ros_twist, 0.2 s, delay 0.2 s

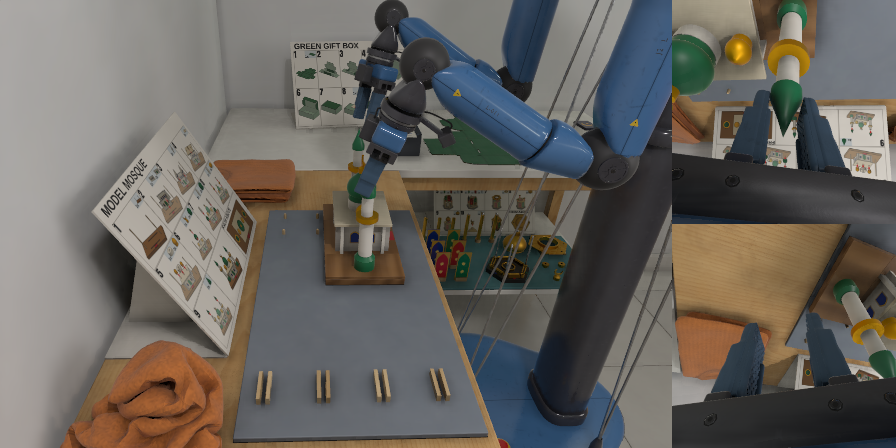R 434 -221 211, 23 13 -97, -50 87 0, 39. L 465 137 205, 34 -9 -94, 26 96 0, 27. Base. Camera 556 904 574, -4 -86 -51, -100 4 2

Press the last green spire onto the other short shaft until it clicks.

right_twist: {linear: {x: 0.000, y: 0.000, z: 0.000}, angular: {x: 0.00, y: 0.00, z: 0.00}}
right_gripper: {position: 0.039}
left_twist: {linear: {x: 0.000, y: -0.002, z: 0.011}, angular: {x: 0.00, y: 0.00, z: 0.00}}
left_gripper: {position: 0.039}
cmd_vel: {linear: {x: 0.000, y: 0.000}, angular: {z: 0.00}}
